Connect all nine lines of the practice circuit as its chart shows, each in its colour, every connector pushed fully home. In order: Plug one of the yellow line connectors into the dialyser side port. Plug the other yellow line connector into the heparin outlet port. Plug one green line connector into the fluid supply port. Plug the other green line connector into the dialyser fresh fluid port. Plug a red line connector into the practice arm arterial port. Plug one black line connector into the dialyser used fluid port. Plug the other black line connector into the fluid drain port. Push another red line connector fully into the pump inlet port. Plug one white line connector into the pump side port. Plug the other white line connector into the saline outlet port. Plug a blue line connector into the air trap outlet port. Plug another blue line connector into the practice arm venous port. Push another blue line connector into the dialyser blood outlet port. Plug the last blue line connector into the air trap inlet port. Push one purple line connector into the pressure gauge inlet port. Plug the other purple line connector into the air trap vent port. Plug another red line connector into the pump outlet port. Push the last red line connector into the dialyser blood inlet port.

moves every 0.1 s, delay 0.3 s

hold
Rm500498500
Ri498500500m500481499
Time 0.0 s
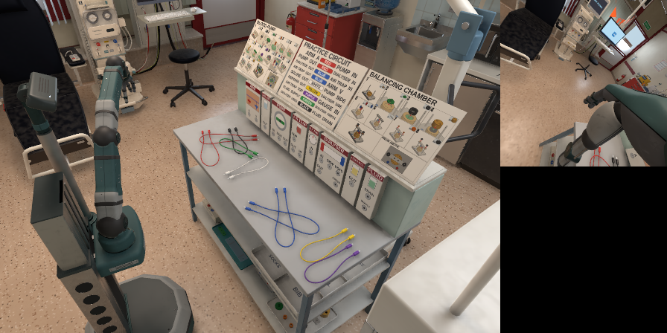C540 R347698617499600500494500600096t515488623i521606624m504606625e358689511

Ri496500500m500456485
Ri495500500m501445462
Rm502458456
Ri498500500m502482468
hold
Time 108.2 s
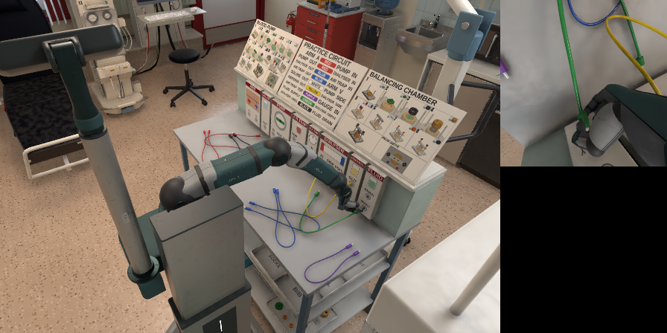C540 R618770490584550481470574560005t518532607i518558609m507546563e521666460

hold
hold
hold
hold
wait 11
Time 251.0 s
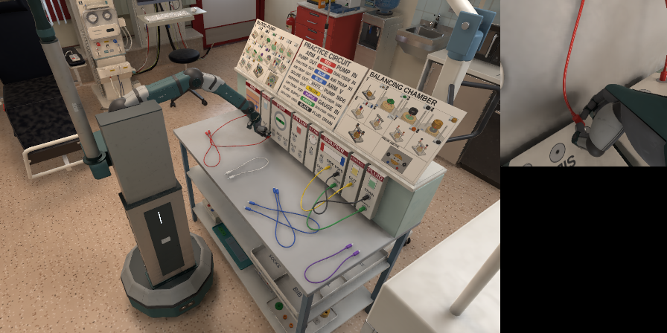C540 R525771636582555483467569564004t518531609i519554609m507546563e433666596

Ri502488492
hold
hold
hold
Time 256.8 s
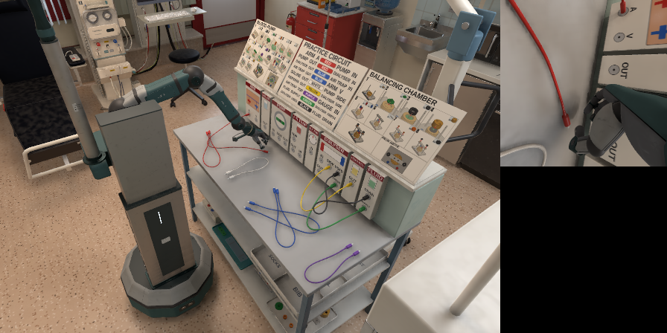C540 R521778618559574468538510592017t517525606i517569607m507544575e436661588

hold
hold
R500499500500500500500
hold
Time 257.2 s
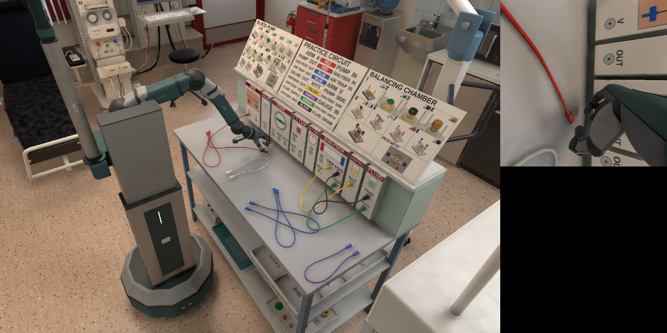C540 R522780616557577470547500589017t517525606i517569607m507544575e437663587

hold
R500507500
R501513501
R501514501
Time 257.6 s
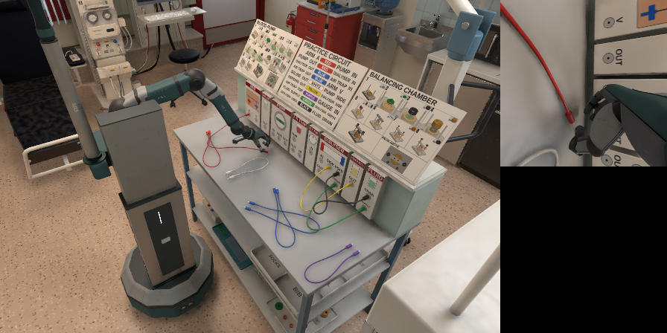C540 R522780616557577470547499588017t517525606i517569607m507544575e437663587

R500512501
R500510500
R500508500
hold
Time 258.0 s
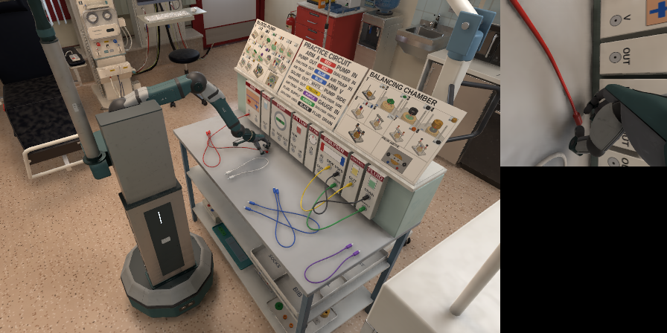C540 R522785616557577470547500589017t517525606i517569607m507544575e438667588

hold
Rt501505500i500496501
hold
Ri500496500
Ri501495500
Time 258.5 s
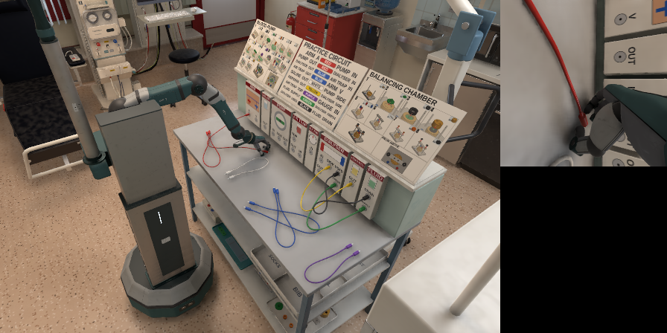C540 R522787616557577471547499588016t516526606i517568607m507544575e438669588

Ri501495500
Rt501501500i501495500
Rt500502500i500495500
Rt500503500i500495500
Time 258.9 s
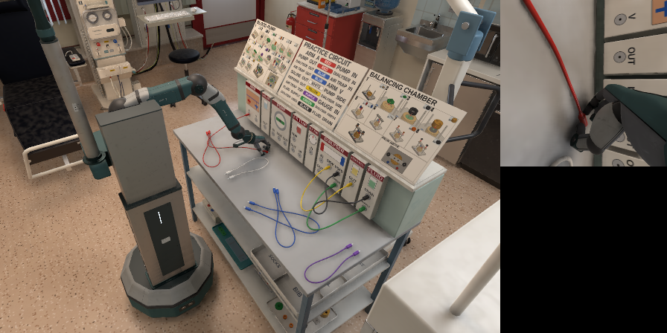C540 R522786616557577471547499588009t517530606i518563607m507544575e438669588

Rt500504500i500496500
R500502499i500496500
Rt501502499i501497499m500500499
Rt502509495i502490495m500500497
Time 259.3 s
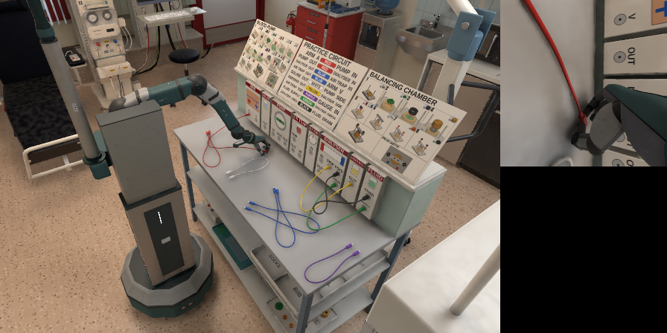C540 R522786616557577471547499588005t517532606i518559607m507544574e438669588

Rt502516491i503485490
Rt502517490i504483489m500500497
Rt502519490i504481488m500500497
Rm500500497
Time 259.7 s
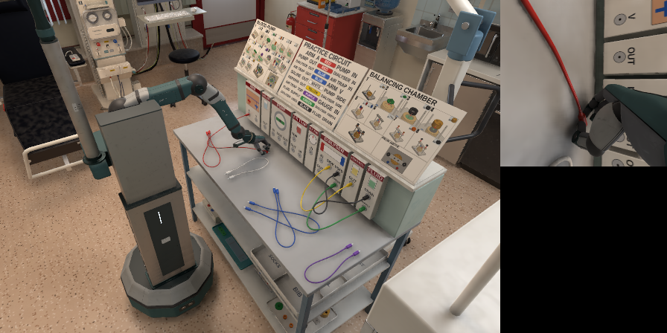C540 R522786616557577471547499588002t518534606i519558608m507544572e438669588

Rm500500497
R500500499497498501500m500500497
R500498499495496501500
R500494500493494501500m500500497
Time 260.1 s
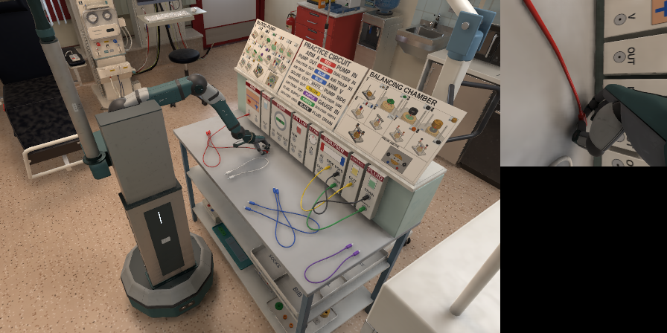C540 R522786616557577471547499589002t518534606i518558608m507544569e438669588

R499491501491492501500t501515491i503484489m500500497
R498489502488490502500t500511494i502488492m500500497
R498488503487489502500t500508496i502491494m500500497
R498487503487488502500m500501498
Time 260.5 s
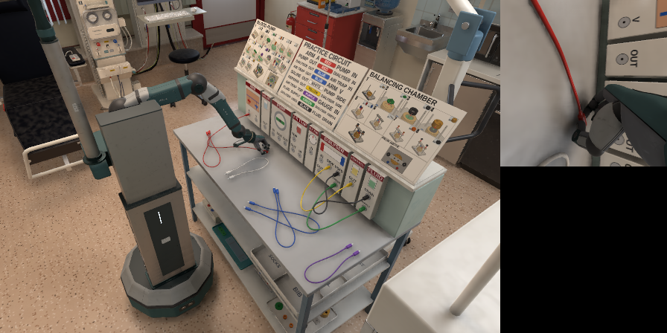C540 R522785616558575468541507591002t518534607i518558608m507544566e438667588

R496488503487488502500
R496488504488487501500
R497490505488487501500
R497490507488487501500
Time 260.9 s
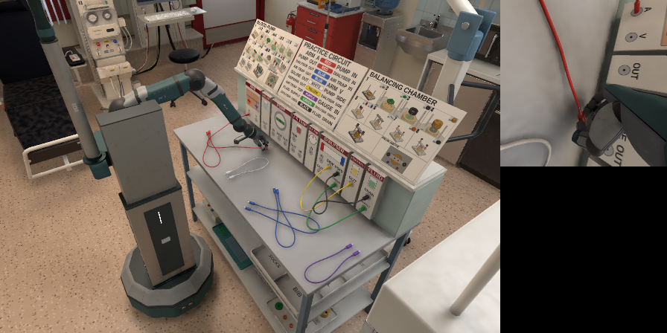C540 R521779617563569464522528593003t518534606i519557608m507545562e436662589

R496491508489486500500
R495492508489486500500
R495492508489486500500
R496492509490486500500
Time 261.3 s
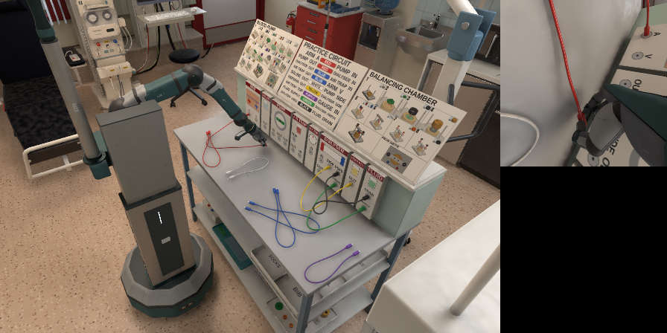C540 R520775620569564466506542590003t518534606i519557608m507545562e434658590

R497494510490486500500
R500495511490485500500
R502496512490485501500
R507498515490486502500
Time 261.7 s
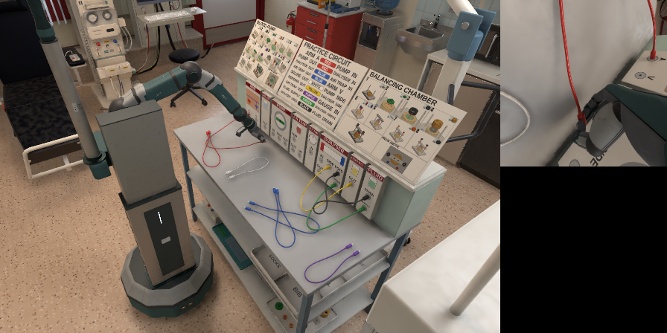C540 R518771624576559471488556582003t518534606i519557608m507545562e432656592

R512500517491488503500
R515502516494492503500t500509495i501490493
R515503512497496503500t501511494i502488492
R510502506t501513493i503486491
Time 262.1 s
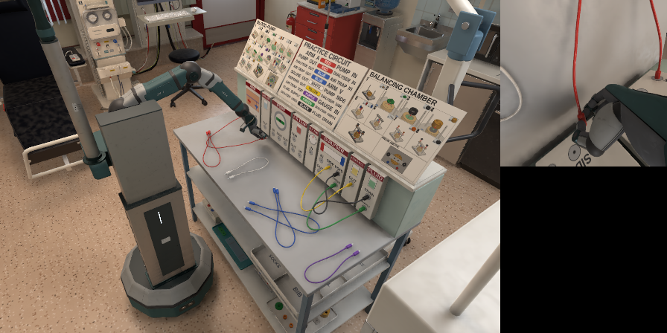C540 R520770630580556480470567568003t518534606i519557608m507545562e433660595

Ri503487491
R500500500500500500500t500510495i503489493
Rt499508496i502491494
hold
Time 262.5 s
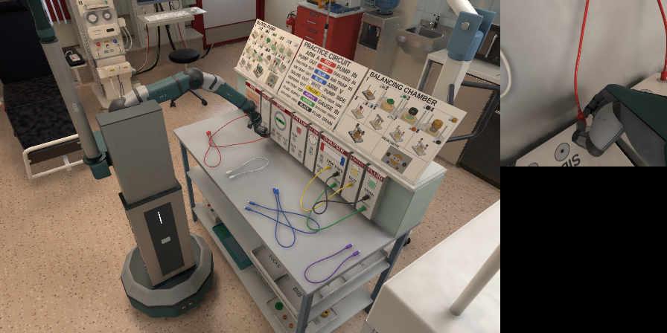C540 R526771634579558481465569563003t519534606i518557608m507545562e434666596

hold
Rt501508496
hold
hold
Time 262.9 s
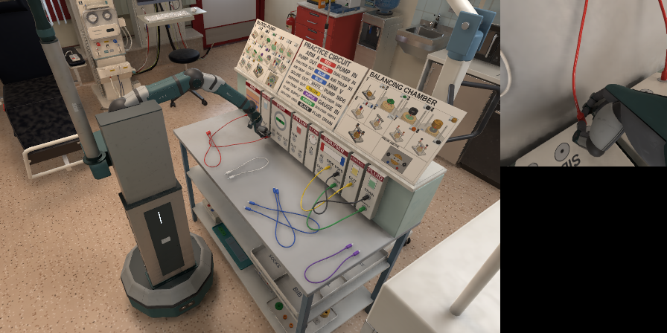C540 R526771634579558481465569563003t517534606i519557608m507545562e434666596

hold
hold
hold
hold
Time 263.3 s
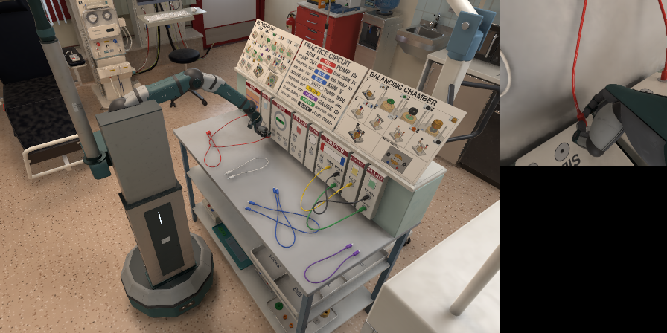C540 R526771634579558481465569563003t518534607i518557608m507545562e434666596

hold
hold
hold
hold
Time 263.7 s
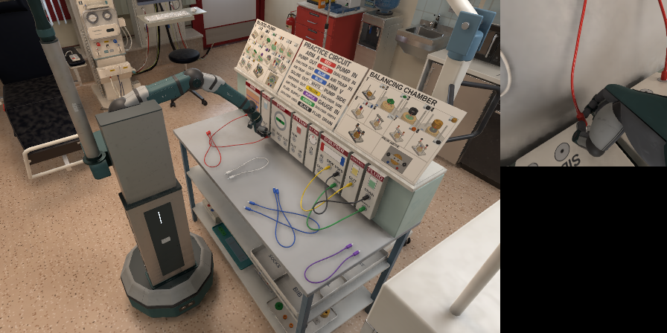C540 R526771634579558481465569563002t518534607i519557607m507545562e434666596

hold
hold
hold
hold
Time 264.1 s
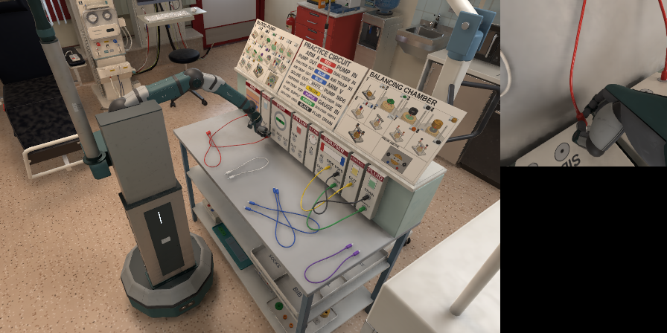C540 R526771634579558481465569563002t518534607i519557607m507545562e434666596

hold
hold
hold
hold
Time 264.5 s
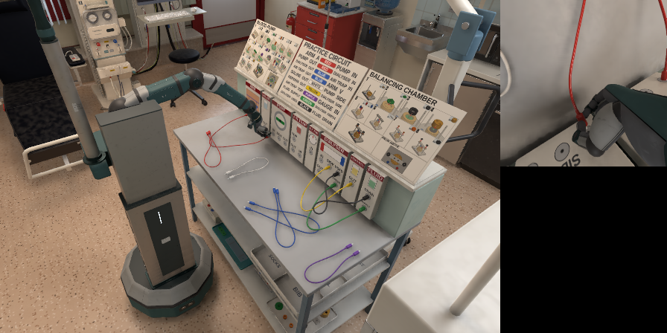C540 R526771634579558481465569563002t518534607i519556607m507545562e434666596

hold
hold
Ri501493497
hold
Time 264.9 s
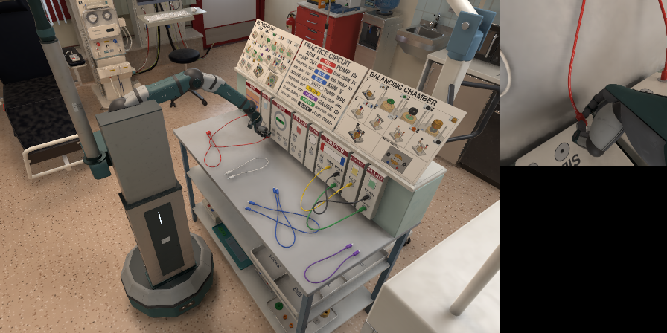C540 R526771634579558481465569563002t518534607i519556606m507545562e434666596

hold
hold
R502499502
R504499504
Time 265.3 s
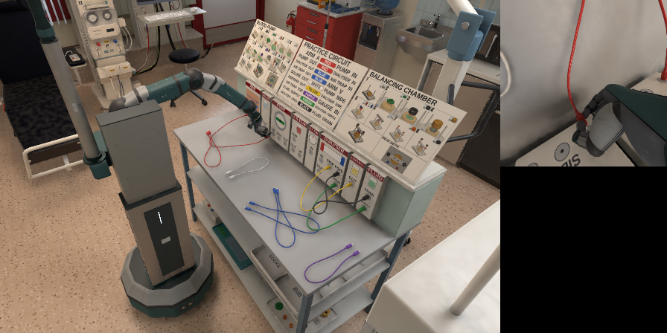C540 R526771634579558481465569563002t518534607i519556607m507545562e434666596

R505499505
R505499504
R505499503
R504499502
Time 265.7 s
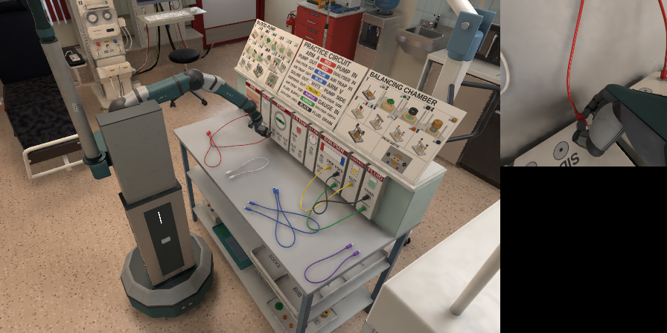C540 R527771635579558481465569563002t518534607i519556607m507545562e434668596

R503500502
R503499503
Rt501511494i502491495
Rt500513493i502489494
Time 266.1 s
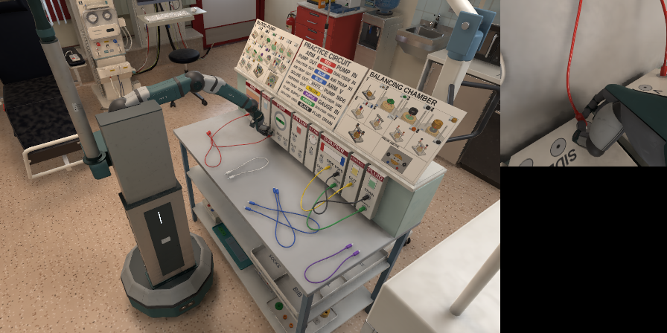C540 R528771636579558481465569563002t518534607i519556607m507545562e434670596

R502500501t501515492i503488493
Rt501517490i503486491
Rt501518488i503484490
Rt501519487
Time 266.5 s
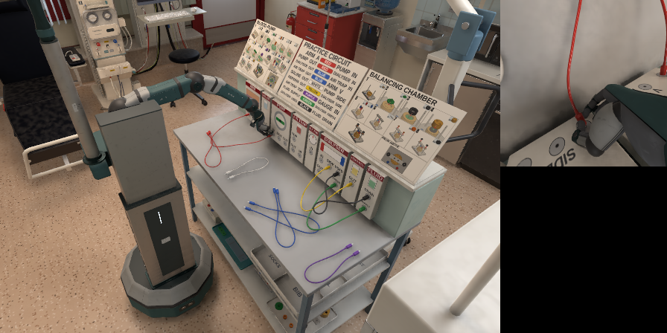C540 R529770637579558481464569563002t518534607i519556607m507545562e434670597

R502499502
R502498503
R502497504
R502495505500500500500
